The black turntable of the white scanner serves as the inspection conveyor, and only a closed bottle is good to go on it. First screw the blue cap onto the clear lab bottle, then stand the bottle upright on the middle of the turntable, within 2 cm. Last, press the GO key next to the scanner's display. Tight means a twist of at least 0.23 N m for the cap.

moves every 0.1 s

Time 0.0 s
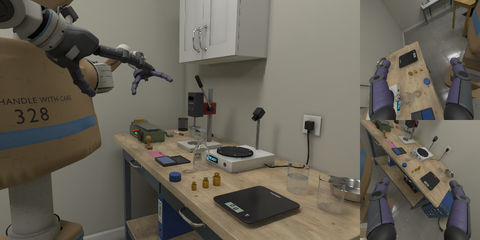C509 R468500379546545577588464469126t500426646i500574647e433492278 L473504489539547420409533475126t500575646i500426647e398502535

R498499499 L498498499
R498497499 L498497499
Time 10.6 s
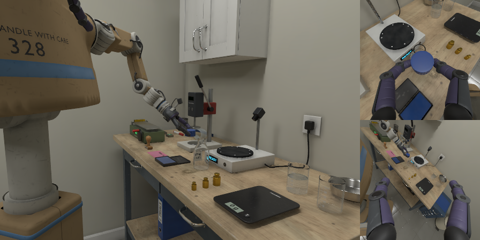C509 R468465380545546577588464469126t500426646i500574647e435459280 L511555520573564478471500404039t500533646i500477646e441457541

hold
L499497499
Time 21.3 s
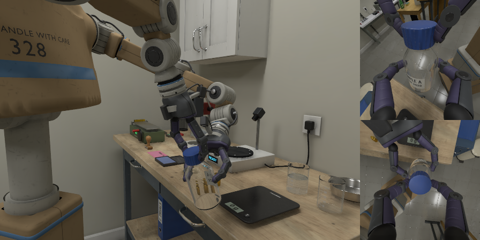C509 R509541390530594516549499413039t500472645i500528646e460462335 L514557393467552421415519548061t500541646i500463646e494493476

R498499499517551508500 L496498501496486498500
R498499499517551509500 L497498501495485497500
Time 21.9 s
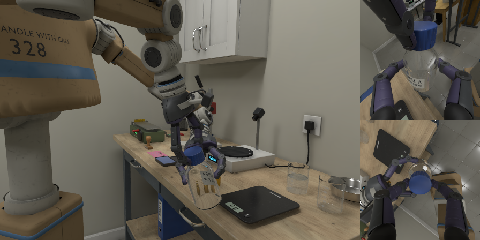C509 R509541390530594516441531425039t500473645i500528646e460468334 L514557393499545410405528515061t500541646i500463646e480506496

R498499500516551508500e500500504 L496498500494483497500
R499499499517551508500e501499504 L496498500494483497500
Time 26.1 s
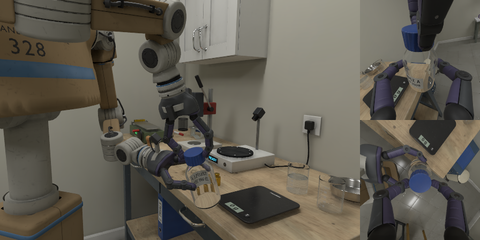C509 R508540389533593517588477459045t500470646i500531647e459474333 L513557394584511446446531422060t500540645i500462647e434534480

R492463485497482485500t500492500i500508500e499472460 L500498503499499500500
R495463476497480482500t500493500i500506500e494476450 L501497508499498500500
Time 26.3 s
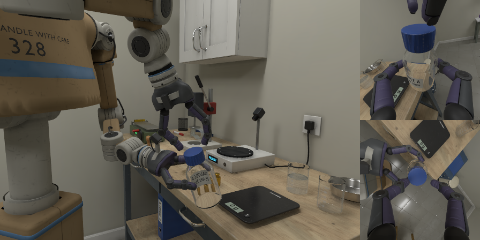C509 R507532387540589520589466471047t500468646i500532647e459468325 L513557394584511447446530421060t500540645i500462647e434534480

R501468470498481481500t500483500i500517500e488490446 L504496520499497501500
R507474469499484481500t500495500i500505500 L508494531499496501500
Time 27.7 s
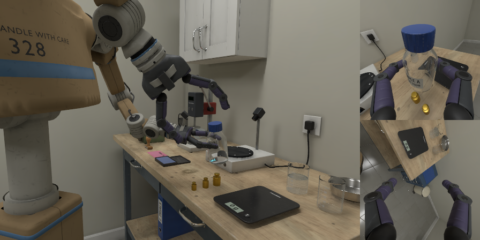C509 R511519373559574531579439495099t500442646i500557647e451467300 L533551463595517476473514405060t500540645i500462647e434515519

L515495552497492502500
L514496550498492502500e508479518
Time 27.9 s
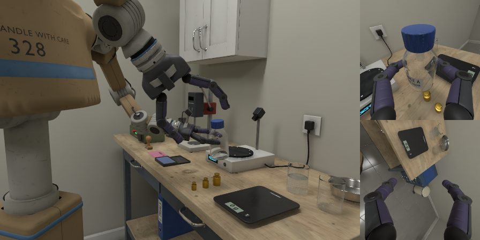C509 R511519373559574531579439495099t500442646i500557647e451467300 L536551475596518480478511403060t500540645i500462647e435511523

L514496551498492502500
L514497551497492503500
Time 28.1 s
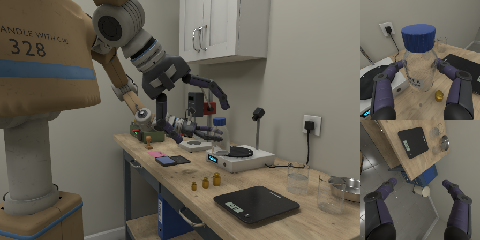C509 R511519373559574531579439495099t500442646i500557647e451467300 L540550486597519485483509402060t500540645i500462647e437506527

L514498550497492503500
L514498551498492502500
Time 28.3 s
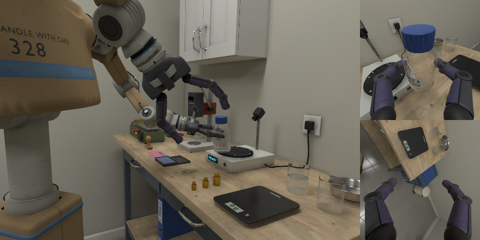C509 R511519373559574531579439495099t500442646i500557647e451467300 L543551497597522490489506401060t500540645i500462647e437503529

L514498552498492502500
L514499551498492503500
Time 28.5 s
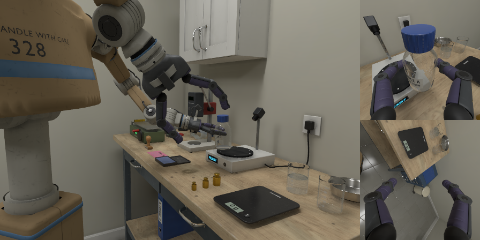C509 R511519373559574531579439495099t500442646i500557647e451467300 L546551509597523495494504400060t500540645i500462647e438500531

L515499549497492503500e511490503
L518501548497493503500
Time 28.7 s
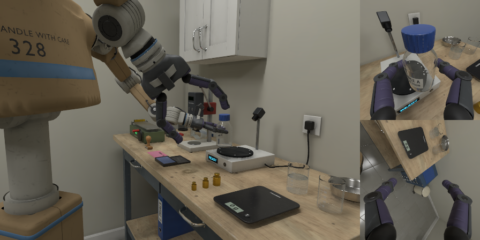C509 R511519373559574531579439495099t500442646i500557647e451467300 L550551520597525500499502400060t500540645i500462647e440498532

L523505537499495502500
L527510525500496501500e516523481
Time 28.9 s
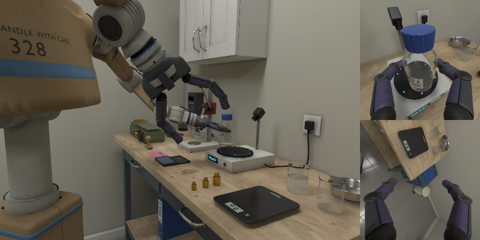C509 R511519373559574531579439495099t500442646i500557647e451467300 L555553529596526503503500400060t500540645i500462647e443499530

L526512512500497501500e517527477
L521511503e517523477
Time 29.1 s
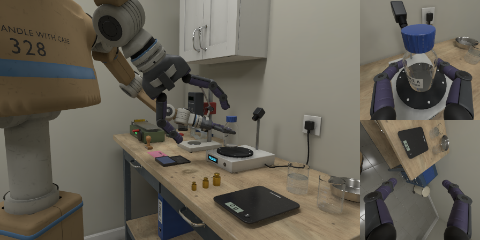C509 R511519373559574531579439495099t500442646i500557647e451467300 L561556533596527505505500400060t500540645i500462647e447504526

L511505499
L502500498500500500500
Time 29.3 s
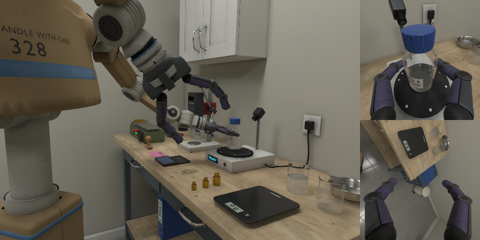C509 R511519373559574531579439495099t500442646i500557647e451467300 L564558533596527505505500400060t500540645i500462647e449507522

hold
L498497498
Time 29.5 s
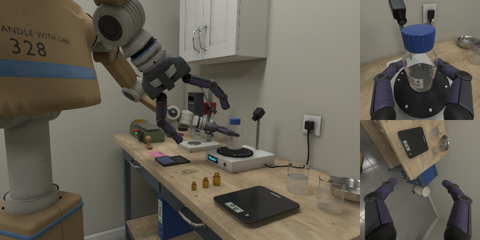C509 R511519373559574531579439495099t500442646i500557647e451467300 L564558533596527505505500400060t500540645i500462647e449507522

L499498498
L501501498500500501500
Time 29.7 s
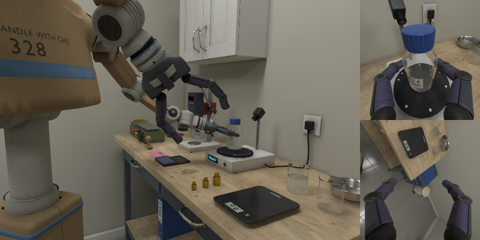C509 R511519373559574531579439495099t500442646i500557647e451467300 L564558533596527505506500400060t500540645i500462647e449507522

L502503498
L501504498500500501500
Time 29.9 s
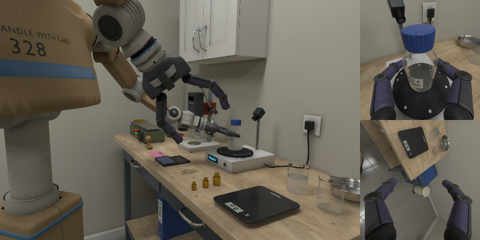C509 R511519373559574531579439495099t500442646i500557647e451467300 L565559532596528505506500400060t500540645i500462647e450508521

L500505498t500479496i500536488
L499503499t500493499i500513498
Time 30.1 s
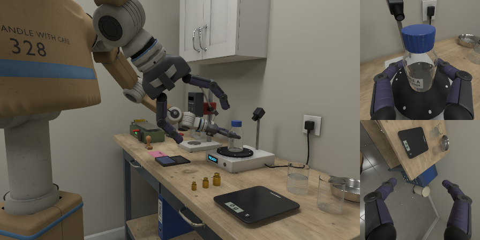C509 R511519373559574531579439495099t500442646i500557647e451467300 L565561532596529505505500400060t500540645i500462647e451509520

L498501499t500501500i500499500
Lt500503500i500497500
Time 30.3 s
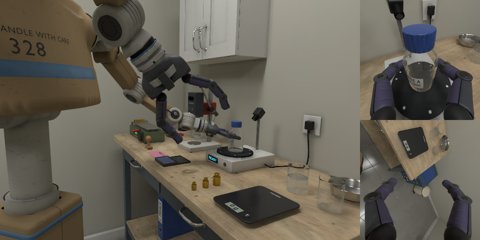C509 R511519373559574531579439495099t500442646i500557647e451467300 L565561532596528505506500400063t500541645i500462647e451509520

Lt500504500i500495500
Lt500513500i500485500
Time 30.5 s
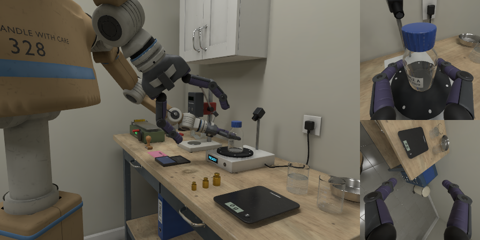C509 R511519373559574531579439495099t500442646i500557647e451467300 L565562532596529505505500400067t500543645i500460647e451509519

hold
Lt500507500i500491499
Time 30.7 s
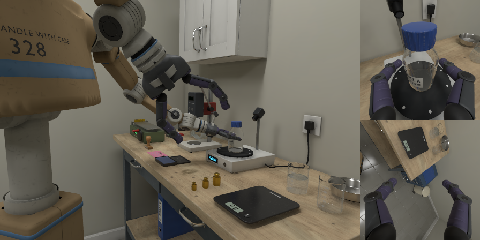C509 R511519373559574531579439495099t500442646i500557647e451467300 L565562532596529505505500400085t500552646i500450647e451509519

Li500498499
L499497499t500499501
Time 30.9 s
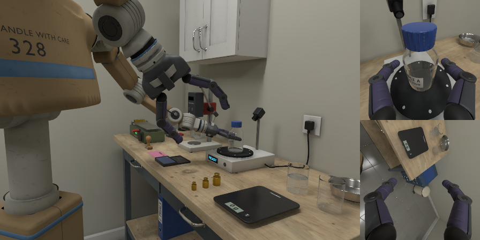C509 R511519373559574531579439495099t500442646i500557647e451467300 L565562532596529505506500400089t500554645i500448647e451509519

L500497498
hold
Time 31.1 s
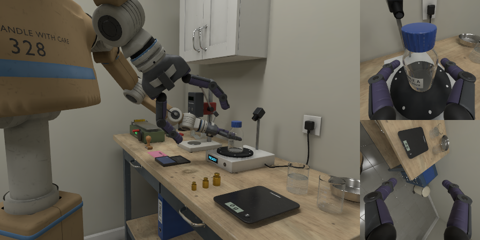C509 R511519373559574531579439495099t500442646i500557647e451467300 L566562532596529505506500400088t500553646i500448646e452509519

hold
hold
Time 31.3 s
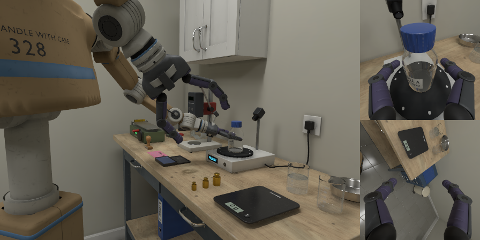C509 R511519373559574531579439495099t500442646i500557647e451467300 L566562532596529505506500400088t500553646i500448646e452509519

L487496499i500499500
L474495498t500495499i500507500e477498512
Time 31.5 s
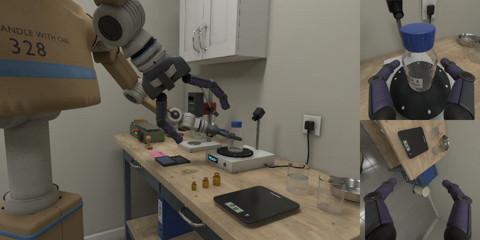C509 R511519373559574531579439495099t500442646i500557647e451467300 L564561532596529505506500400088t500553646i500448646e450509520

L463494494500500501500t500488499i500513500e467495516
L459495487500499502500t500489500e466492516
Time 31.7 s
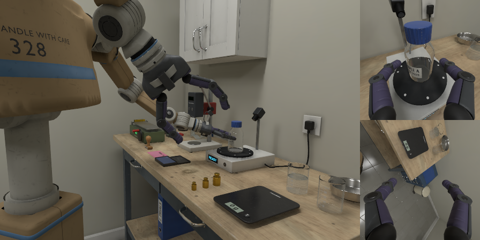C509 R511519373559574532579439495099t500442646i500557647e451467300 L557561531595530505506500400078t500548646i500453646e443508524

L464500473500498505500t500492500i500512500e475494511
L474505461499497507500t500495500i500512500e485501502
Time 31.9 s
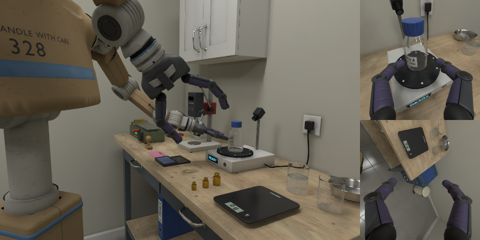C509 R511519373559574531579439495099t500442646i500557647e451467300 L549561526594533507507500400065t500542646i500460646e436506527

L480509454499497508500i500512500e492508495
L483510453499497509500t500490500i500512500e496512491
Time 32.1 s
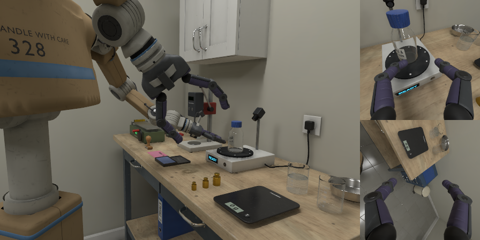C509 R511519373559574531579439495099t500442646i500557647e451467300 L545563516592539509510500400055t500539646i500467646e434507526

L483511454499496510500t500488500i500506500e498516486
L484514457499496510500t500488500i500505500e501519482
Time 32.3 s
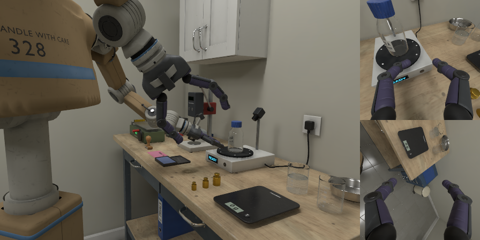C509 R511519373559574531579439495099t500442646i500557647e451467300 L542566507588545511513500401043t500533646i500473646e433511523

L488524465498496511500t500498500i500504500
L494532477498496511500t500491498i500518495
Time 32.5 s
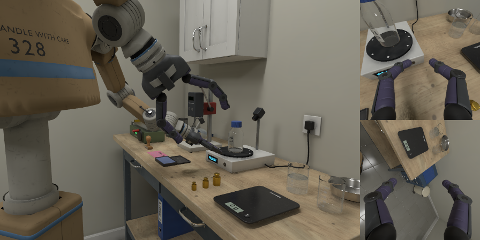C509 R511519373559574531579439495099t500442646i500557647e451467300 L539571499584552513516499401036t500528646i500475646e434515519

L498531488499496510500t500497499i500504499
L499523496499497507500t500486496i500516494
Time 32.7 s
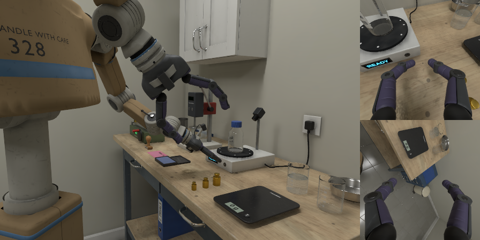C509 R511519373559574531579439495099t500442646i500557647e451467300 L539579496580558515519500402023t500524645i500484644e436519515

L499512499t500500501i500493502
L498503500500500501500
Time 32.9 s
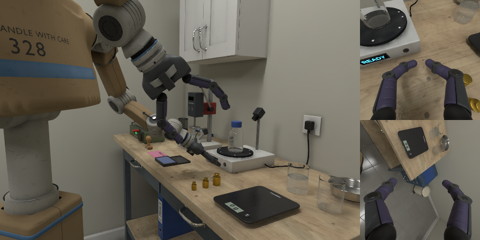C509 R511519373559574531579439495099t500442646i500557647e451467300 L539582496578561516520500402014t500518643i500487643e436520513

Li500490504
hold
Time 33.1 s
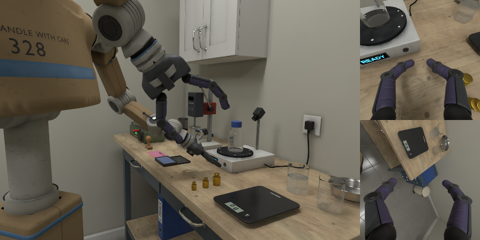C509 R511519373559574531579439495099t500442646i500557647e451467300 L539582496578561516520500402027t500523646i500479646e436520513

hold
hold
L500498500
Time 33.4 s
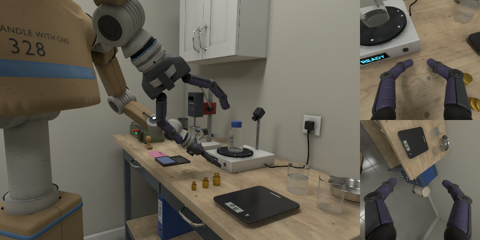C509 R511519373559574531579439495099t500442646i500557647e451467300 L539582496578561516520500402029t500523646i500478647e436520513

L500499500
hold
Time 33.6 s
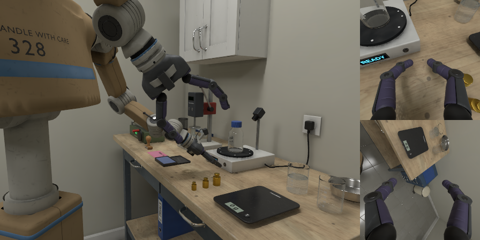C509 R511519373559574531579439495099t500442646i500557647e451467300 L539582496578561516520500402029t500523646i500478647e437520513

hold
hold
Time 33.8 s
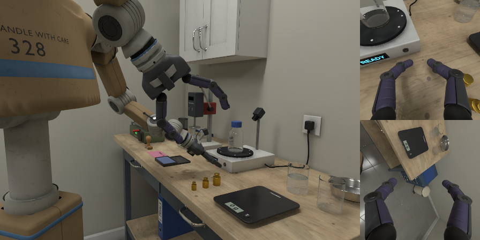C509 R511519373559574531579439495099t500442646i500557647e451467300 L539582496578561516520500402029t500523646i500478647e437520513

L506504504
L513510507
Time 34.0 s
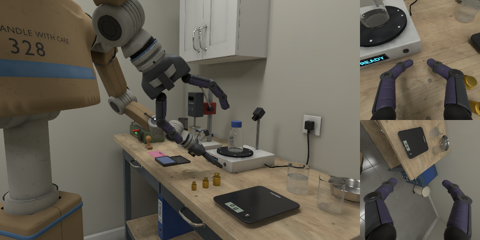C509 R511519373559574531579439495099t500442646i500557647e451467300 L541584498578561516520500402029t500523646i500478647e437520512

L514510508
L511506507
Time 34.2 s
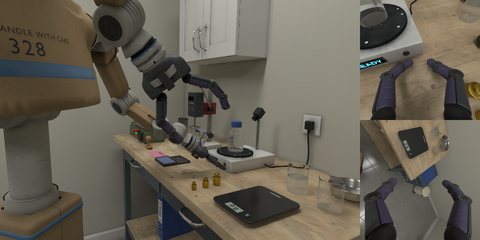C509 R511519373559574531579439495099t500442646i500557647e451467300 L544586499578561516520500402029t500523646i500478647e440521510

L509502506
L507500504
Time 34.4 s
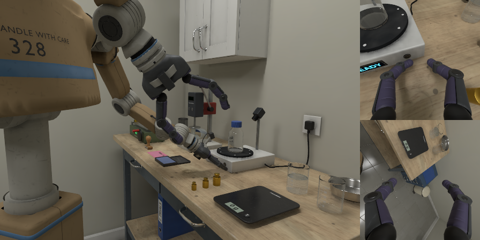C509 R511519373559574531579439495099t500442646i500557647e451467300 L546587501578561516520500402029t500523646i500478647e442521510

L506499503
L506498503
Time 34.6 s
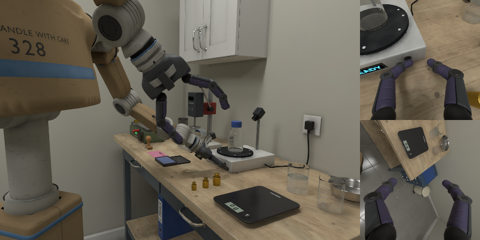C509 R511519373559574531579439495099t500442646i500557647e451467300 L548587501578561516520500402029t500523646i500478647e443521509

hold
L501498501i500499500
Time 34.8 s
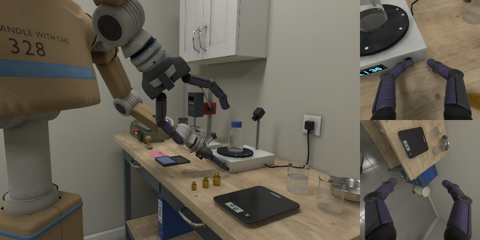C509 R511519373559574531579439495099t500442646i500557647e451467300 L548588502578561516520500402028t500523646i500478646e444521509

hold
hold
